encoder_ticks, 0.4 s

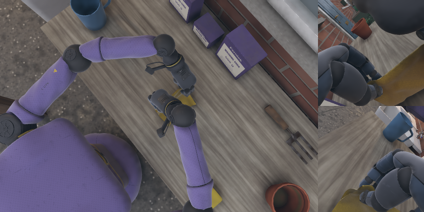R joints 119 17 -88 81 118 -67 -26, 546 18 112, -1 -3 -100, 0 100 -3, 0, tips 16 25 105, 26 39 106, 7 39 106. L joints 113 13 -84 53 127 -67 -50, 655 0 112, 2 -20 -98, -6 98 -20, 0, tips 17 -25 105, 26 -40 106, 7 -40 106. Torso joints 177. Camera 472 -88 1041, 8 11 -99, 77 -64 -1
3407,2245,1052,2974,3391,1287,1748,0,16,25,105,26,39,106,7,39,106,3335,2191,1090,2650,3495,1284,1479,0,17,-25,105,26,-40,106,7,-40,106,177

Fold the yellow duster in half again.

3385,2130,1000,2902,3360,1335,1766,0,18,36,102,26,32,102,7,36,104,3269,2287,1104,2706,3509,1269,1386,0,18,-38,102,26,-32,101,7,-36,104,176
